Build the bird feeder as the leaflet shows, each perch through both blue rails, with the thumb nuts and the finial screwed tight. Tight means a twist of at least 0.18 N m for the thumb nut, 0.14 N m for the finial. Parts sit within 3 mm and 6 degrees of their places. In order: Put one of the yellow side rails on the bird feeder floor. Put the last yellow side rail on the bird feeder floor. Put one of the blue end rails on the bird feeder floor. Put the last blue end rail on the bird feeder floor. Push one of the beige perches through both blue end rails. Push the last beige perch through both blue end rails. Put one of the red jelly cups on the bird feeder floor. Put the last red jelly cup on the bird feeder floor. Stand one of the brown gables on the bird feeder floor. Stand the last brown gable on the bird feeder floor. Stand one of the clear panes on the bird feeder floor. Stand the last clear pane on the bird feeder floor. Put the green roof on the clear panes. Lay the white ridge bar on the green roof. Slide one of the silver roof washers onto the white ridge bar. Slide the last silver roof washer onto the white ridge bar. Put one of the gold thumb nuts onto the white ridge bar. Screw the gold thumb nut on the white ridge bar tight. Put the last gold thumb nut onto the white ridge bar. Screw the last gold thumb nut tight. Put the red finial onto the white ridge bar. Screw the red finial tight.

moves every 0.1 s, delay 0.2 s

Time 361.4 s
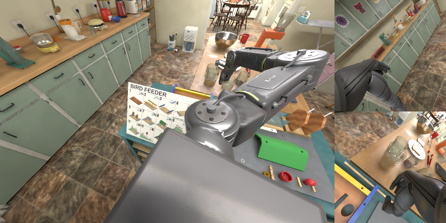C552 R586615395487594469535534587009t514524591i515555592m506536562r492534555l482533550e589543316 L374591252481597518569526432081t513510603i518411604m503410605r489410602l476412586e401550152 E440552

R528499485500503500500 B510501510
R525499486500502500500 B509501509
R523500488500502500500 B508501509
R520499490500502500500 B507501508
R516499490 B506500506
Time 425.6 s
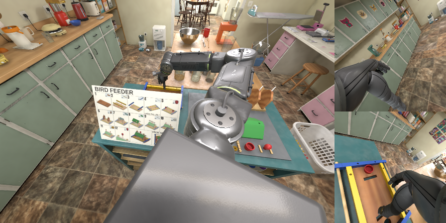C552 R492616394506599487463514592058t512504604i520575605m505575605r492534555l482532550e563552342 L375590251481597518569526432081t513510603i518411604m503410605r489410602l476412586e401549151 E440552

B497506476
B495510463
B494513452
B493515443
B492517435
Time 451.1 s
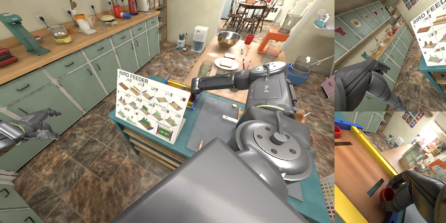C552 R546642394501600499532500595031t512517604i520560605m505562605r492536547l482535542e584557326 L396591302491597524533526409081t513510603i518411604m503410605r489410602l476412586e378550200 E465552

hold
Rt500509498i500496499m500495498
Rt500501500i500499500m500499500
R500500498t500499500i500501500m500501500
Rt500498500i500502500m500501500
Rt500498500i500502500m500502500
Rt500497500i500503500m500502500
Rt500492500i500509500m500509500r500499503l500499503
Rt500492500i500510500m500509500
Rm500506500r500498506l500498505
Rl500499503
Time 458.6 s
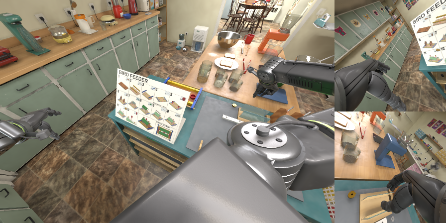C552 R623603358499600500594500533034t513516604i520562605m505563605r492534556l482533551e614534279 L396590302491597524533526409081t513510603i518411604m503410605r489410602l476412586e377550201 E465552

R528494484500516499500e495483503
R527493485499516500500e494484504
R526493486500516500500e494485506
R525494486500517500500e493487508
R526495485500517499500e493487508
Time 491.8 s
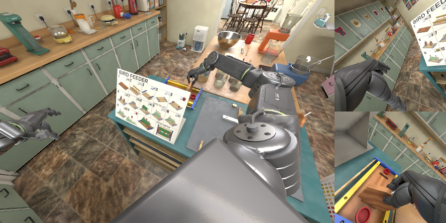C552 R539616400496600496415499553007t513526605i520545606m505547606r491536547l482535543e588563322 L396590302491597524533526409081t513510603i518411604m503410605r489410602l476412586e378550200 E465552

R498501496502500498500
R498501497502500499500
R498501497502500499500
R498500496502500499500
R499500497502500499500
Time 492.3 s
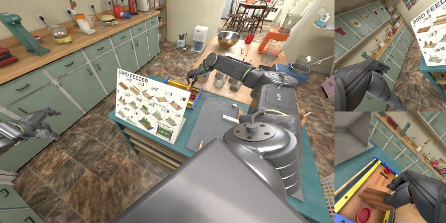C552 R538617399499600499415500553007t513526605i520545606m505547606r491536547l482535543e589562322 L396590302491597524533526409081t513510603i518411604m503410605r489410602l476412586e378550200 E465552

R499500497
R500501498
R500501498
R500501498
R500501498
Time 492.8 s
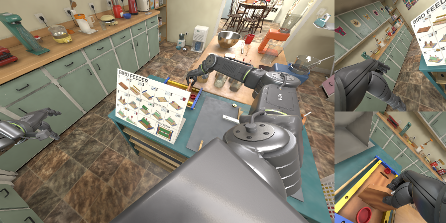C552 R538618398500600501415499553007t513526605i520545606m505547606r491536547l482535543e590562321 L396590302491597524533526409081t513510603i518411604m503410605r489410602l476412586e378550200 E465552

R500501498
R500501498
R500501498
R500501499
R500501499
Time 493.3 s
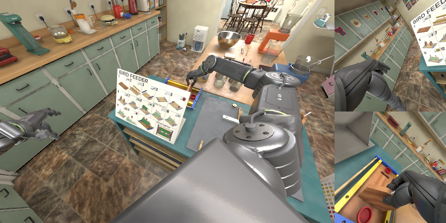C552 R538619398500600501415499553007t513526605i520545606m505547606r491536547l482535543e590562321 L396590302491597524533526409081t513510603i518411604m503410605r489410602l476412586e378550200 E465552

R500501499
hold
hold
R499499498
hold
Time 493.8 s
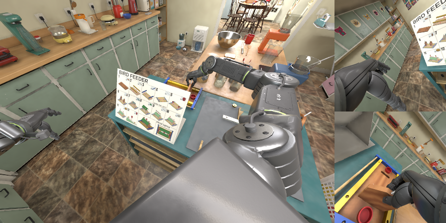C552 R538620398500600501415499553007t513526605i520545606m505547606r491536547l482535543e590562321 L396590302491597524533526409081t513510603i518411604m503410605r489410602l476412586e378550200 E465552

hold
hold
hold
hold
Rt502519493m500495498
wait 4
R501499499
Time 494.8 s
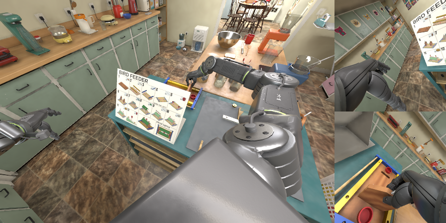C552 R538620398500600501415499553007t512527605i520545606m505547606r491536547l482535543e590562321 L396590302491597524533526409081t513510603i518411604m503410605r489410602l476412586e378550200 E465552

R501500499
R500501499
hold
R500501499500500499500
R500501499
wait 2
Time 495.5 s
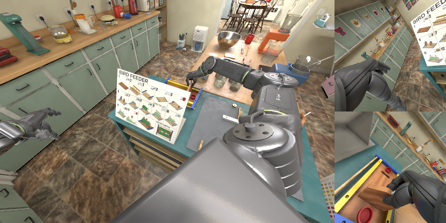C552 R538620398500600501415500553007t512527605i520545606m505547606r491536547l482535543e589563321 L396590302491597524533526409081t513510603i518411604m503410605r489410602l476412586e378550200 E465552

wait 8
Rm500494497
hold
hold
R500500498
R500499498t502514496i498491496m500495498
Rt501505499i499497499m500498499
R500499498t500499500i500501500m500501500
Rt500499500i500502500m500502500
Rt500499500i500502500m500502500
Rt500498500i500502500m500503500
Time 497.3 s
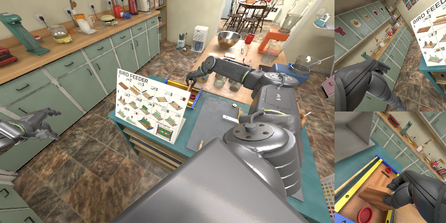C552 R538620398501600501415500553010t512525605i520546606m505548606r491536547l482535543e589562321 L396590302491597524533526409081t513510603i518411604m503410605r489410602l476412586e378550200 E465552

Rt500495500i500507500m500506500r500499501l500499501
Rt501491499i500513499m500511499l500500502
Ri500513499m500511499r500498505l500499503
Rt500496500m500507500r500499503l501498505
Rr500499506l500499503
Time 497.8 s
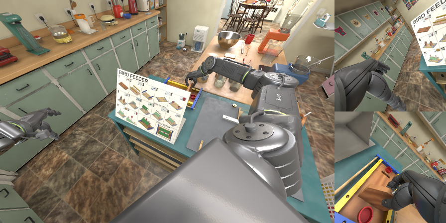C552 R538620398501600501415500553025t512519605i520556605m505556605r491535548l481535544e589562321 L396590302491597524533526409081t513510603i518411604m503410605r489410602l476412586e378550200 E465552

Rt500501500
Rr500500504l500500501
hold
Rl500500501
Rl500500501
hold
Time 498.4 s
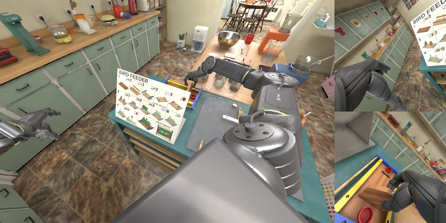C552 R538620398501600501415500553032t513517605i520562605m505561605r491534555l481533549e589562321 L396590302491597524533526409081t513510603i518411604m503410605r489410602l476412586e378550200 E465552

Rl501499501
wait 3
R500498498
R500496498
R500494499
R500492499
R500491500
R500490499
R500490499
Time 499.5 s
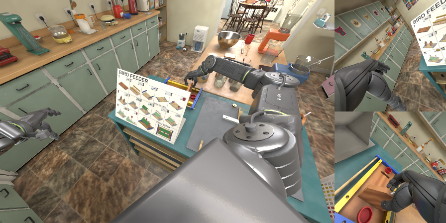C552 R538618398501600501415500553032t513517605i520562605m505561605r491534556l482533550e590562321 L396590302491597524533526409081t513510603i518411604m503410605r489410602l476412586e378550200 E465552

R500489498
R500486498
R500482498
R500479497
R500478497
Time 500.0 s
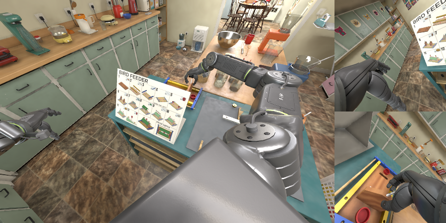C552 R538614398501600501415500553032t513517605i520562605m505561605r491534556l482533550e590561321 L396590302491597524533526409081t513510603i518411604m503410605r489410602l476412586e378550200 E465552

R500477498
R500478499
R500481500
R500485500
R500491499
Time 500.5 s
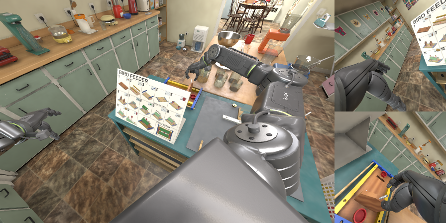C552 R538605398501600501415500553032t513517605i520562605m505561605r491534556l482533550e591558320 L396590302491597524533526409081t513510603i518411604m503410605r489410602l476412586e378550200 E465552

hold
hold
hold
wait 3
R499497498e499495501 L500497498
R499490498e499489501 L500490498e500489501
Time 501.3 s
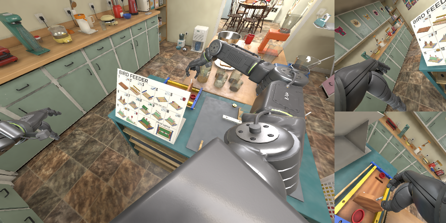C552 R538601398501600501415500553032t513517605i520562605m505561605r491534556l482533550e591558321 L396590302491597524533526409081t513510603i518411604m503410605r489410602l476412586e378550200 E465552

R500481499e499481501 L500482498e500481501
R500475499e499477501 L500476499e500477501
R500475498e499477501 L500475499e500476501
R500480498e499481500 L500480499e500481501
hold
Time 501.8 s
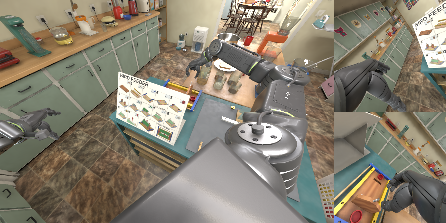C552 R538601398501600501415500553032t513517605i520562605m505561605r491534556l482533550e591558321 L396589302491597524533526409081t513510603i518411604m503410605r489410602l476412586e378550200 E465552

hold
hold
hold
hold
B499499500
B494497500
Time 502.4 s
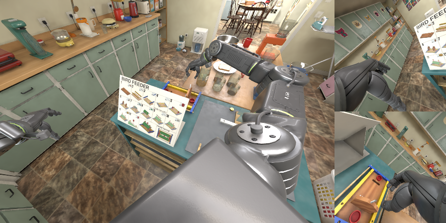C552 R538602398501600501415500553032t513517605i520562605m505561605r491534556l482533550e591557320 L396590302491597524533526409081t513510603i518411604m503410605r489410602l476412586e378550200 E465552

B486493500
B477488500
B469483499
B461479499
B454475499
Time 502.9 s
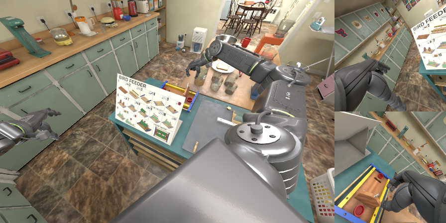C552 R539601397501600501415500553032t513517605i520562605m505561605r491534556l482533550e592557320 L397590302491597524533526409081t513510603i518411604m503410605r489410602l476412586e378550200 E465552

B449472499
B445470499
L500500499 B442469499
B440468499
B439467499
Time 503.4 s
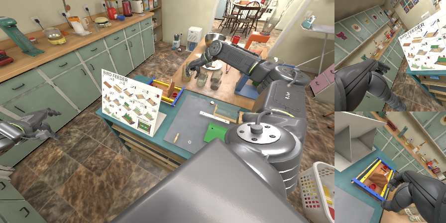C552 R538601398501600501415500553032t513517605i520562605m505561605r491534556l482533550e589557322 L396590302491597524533526409081t513510603i518411604m503410605r489410602l476412586e375550201 E465552

B440468499
B442469499
B446471499
B451474499
B457477499
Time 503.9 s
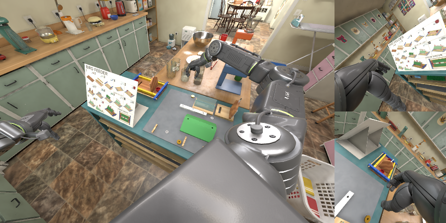C552 R537601398501600501415500553032t513517605i520562605m505561605r491534556l482533550e587557322 L395590302491597524533526409081t513510603i518411604m503410605r489410602l476412586e374550202 E465552

B464480499
B471485500
B480490500
B489494500
hold
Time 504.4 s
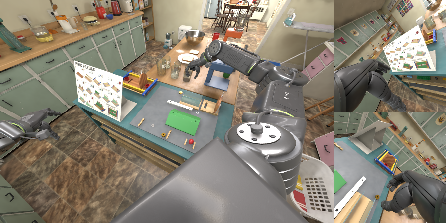C552 R537602398501600501415500553032t513517605i520562605m505561605r491534556l482533550e588557322 L395590302491597524533526409081t513510603i518411604m503410605r489410602l476412586e375550201 E465552

hold
hold
hold
hold
hold
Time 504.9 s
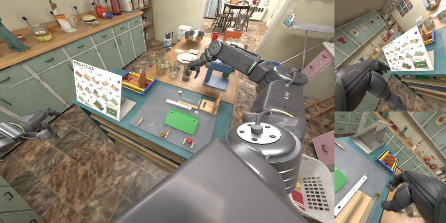C552 R538602398501600501415500553032t513517605i520562605m505561605r491534556l482533550e592557320 L396591302491597524534526409081t513510603i518411604m503410605r489410602l476412586e378550200 E465552

hold
hold
R505499496
R512499493500499500500
R522500488
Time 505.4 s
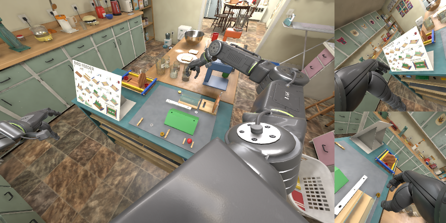C552 R538602398501600501415500553032t513517605i520562605m505561605r491534556l482533550e591557321 L396590302491597524533526409081t513510603i518411604m503410605r489410602l476412586e378550200 E465552

R529502486500498500500
R533503483
R533502483499498500500
R533502484499498500500
R533503485499498500500
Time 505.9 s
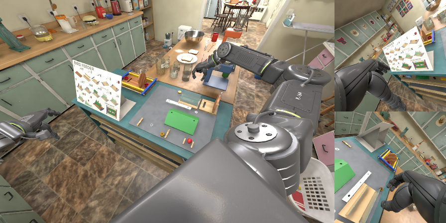C552 R549603393501600501414500551032t513517605i520562605m505561605r491534556l482533550e597553315 L396590302491597524533526409081t513510603i518411604m503410605r489410602l476412586e377550200 E465552

R533503484500498500500
R533503482500498500500
R534503482500498500500
R535505482499498500500
R534505483499498500500
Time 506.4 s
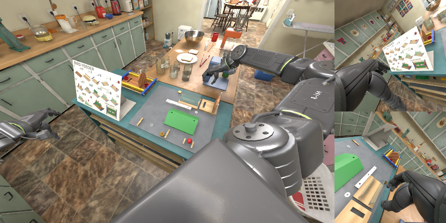C552 R563604386501600501412500548032t513517605i520562605m505561605r491534556l482533550e603545308 L396590302491597524533526409081t513510603i518411604m503410605r489410602l476412586e378550200 E465552

R531505484499498500500
R524506488500498500500
R518507491500498500500
R513509492
R511509492500498500500
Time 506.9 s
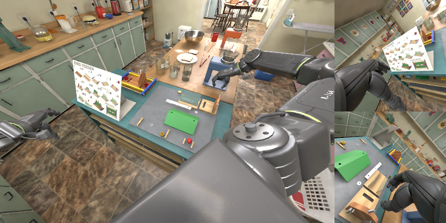C552 R577607380500600500411500546032t513517605i520562605m505561605r491534556l482533550e606541302 L396590302491597524533526409081t513510603i518411604m503410605r489410602l476412586e377550200 E465552

R511508492
R510507492500498500500
R508506494
R506505496
R503503498
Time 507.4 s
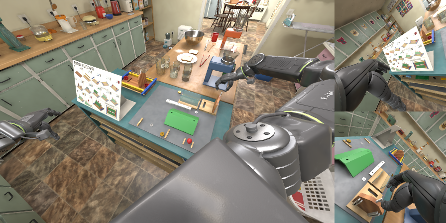C552 R582611378500600500410500543032t513517605i520562605m505561605r491534556l482533550e607541301 L396590302491597524533526409081t513510603i518411604m503410605r489410602l476412586e377550200 E465552

R502501498
hold
hold
hold
hold
hold
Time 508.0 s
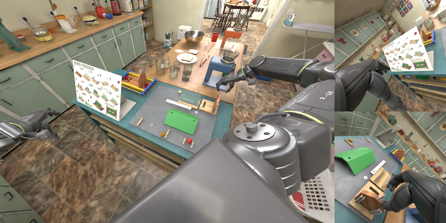C552 R583612377500600500410500543032t513517605i520562605m505561605r491534556l482533550e607541301 L396590302491597524533526409081t513510603i518411604m503410605r489410602l476412586e377550200 E465552

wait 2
R500502498
R500505498
R500509499
R500512499
R500514499
R499514498
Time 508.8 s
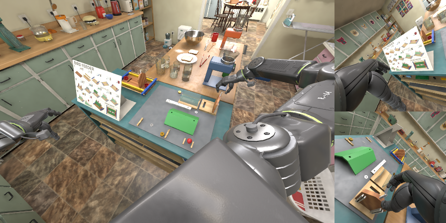C552 R583615377500600500410500543032t513517605i520562605m505561605r491534556l482533550e607542301 L396590302491597524533526409081t513510603i518411604m503410605r489410602l476412586e377550200 E465552

R500514498
R500514497
R500513498500499499500
R500513498
R500513498
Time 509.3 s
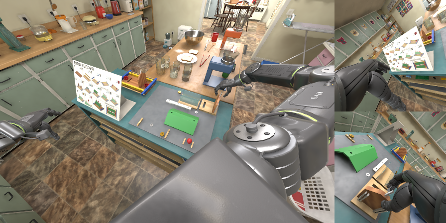C552 R583622377500600500410500543032t513517605i520562605m505561605r491534556l482533550e606544303 L396590302491597524533526409081t513510603i518411604m503410605r489410602l476412586e377550200 E465552

R500513498
R500511498
R500509498
hold
hold
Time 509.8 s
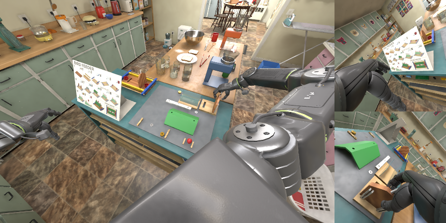C552 R584628377501600500409501542032t513517605i520562605m505561605r491534556l482533550e605547305 L396590302491597524533526409081t513510603i518411604m503410605r489410602l476412586e377550200 E465552

hold
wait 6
Rt500505500i500496501m500495500
hold
Rt500505500i500496500m500495500
Rt500505500i500493500m500494500
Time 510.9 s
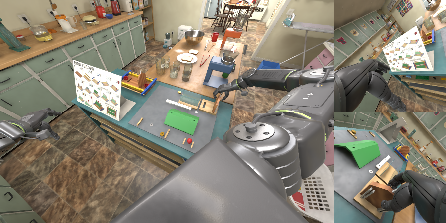C552 R584628377501600500409501542028t513519605i520561606m505559605r491534556l482533550e604547306 L396590302491597524533526409081t513510603i518411604m503410605r489410602l476412586e377550200 E465552

Rt500504500i500493500m500495500
Rt500504500m500494500
Rt500504500i500493500m500494500
Rt500504500i500493500m500494500
Rt500505500i500493500m500494500
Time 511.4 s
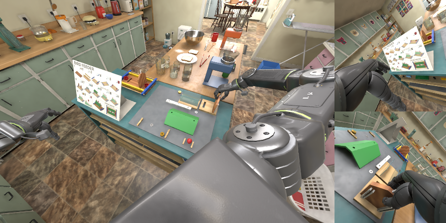C552 R584628377501600500409501542013t513526605i520552606m505551606r491534556l482533550e604547306 L396590302491597524533526409081t513510603i518411604m503410605r489410602l476412586e377550200 E465552

Rt500502499i500497499m500498499
Rt501510497i499496498m499496498r500500499
Rt502517494i498493497m499494496r500500497l500500498
Rt502520492i498491496m499492495l501500498
Rt502519493
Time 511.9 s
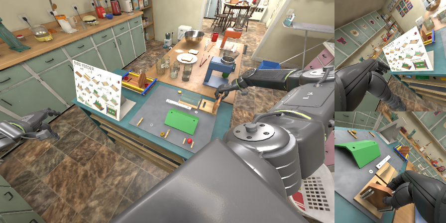C552 R584628377501600500409501542008t513527605i520547606m505548606r491534555l482533550e604547306 L396590302491597524533526409081t513510603i518411604m503410605r489410602l476412586e377550200 E465552

Ri498490496m500491496r500500498l501501498
Rr500500498
Rr500500498l500500498
hold
Rr500500498l500500498
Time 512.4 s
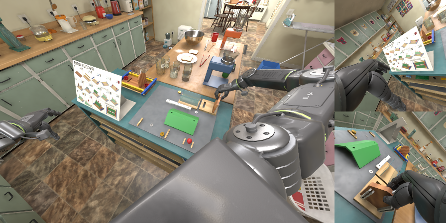C552 R583628377501600500409500542007t513528604i521547606m506547605r492534552l483533546e604547306 L396590302491597524533526409081t513510603i518411604m503410605r489410602l476412586e377550200 E465552

hold
hold
Rt502519493r500501498l500501499
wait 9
R499498498
hold
hold
R500499498
hold
hold
R500498499
R499497499
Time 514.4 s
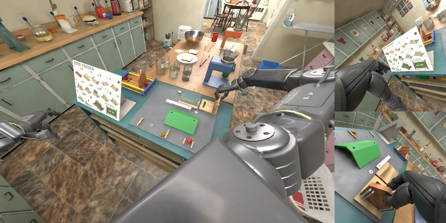C552 R583628376501600500409500542007t513528604i521547606m506547605r492535548l482534544e604547305 L396590302491597524533526409081t513510603i518411604m503410605r489410602l476412586e377550200 E465552

R499496499
R499495499
R500494499
R500494499
R500494499
R499493499
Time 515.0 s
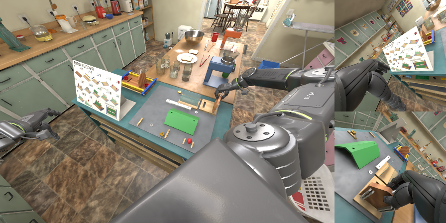C552 R583627377501600500409501542007t513528604i521547606m506547605r492535548l482534544e605547305 L396590302491597524533526409081t513510603i518411604m503410605r489410602l476412586e377550200 E465552

R499493499
R499493498
R500494498
R500493499
R500490499
